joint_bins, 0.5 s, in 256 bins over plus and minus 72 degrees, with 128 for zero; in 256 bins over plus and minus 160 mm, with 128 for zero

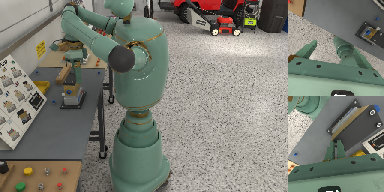R joints 122 19 -104 119 -100 89 -66, 361 -35 1005, 0 0 -100, 69 72 0, 9. L joints 141 65 -104 128 -103 122 -156, 350 271 1122, 0 0 -100, 5 -100 0, 110. Torso joints 295. Base. Camera 331 1276 1567, -24 -84 -49, -97 25 4

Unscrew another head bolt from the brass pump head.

132 128 125 129 132 123 28 16 128 128 128 128 128 128 128 255 128 128 128 128
